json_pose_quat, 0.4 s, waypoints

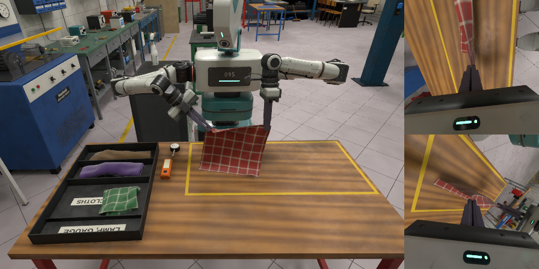R 413 -106 1011, 3 69 -72, -35 68 64, 2. L 410 136 1010, 20 1 -98, -98 0 -20, 2. Base. Camera 1299 -106 1535, -85 -2 -53, -1 100 -2
{"right": {"position": [0.413, -0.106, 1.011], "rotation": [0.079, -0.161, 0.914, 0.363], "gripper": 0.002}, "left": {"position": [0.410, 0.136, 1.010], "rotation": [0.073, -0.704, 0.703, -0.069], "gripper": 0.002}, "base": [0.000, 0.000, 0.000]}

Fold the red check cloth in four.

{"right": {"position": [0.378, -0.104, 0.989], "rotation": [0.054, -0.161, 0.920, 0.352], "gripper": 0.000}, "left": {"position": [0.376, 0.136, 0.989], "rotation": [0.043, -0.707, 0.705, -0.040], "gripper": 0.000}}
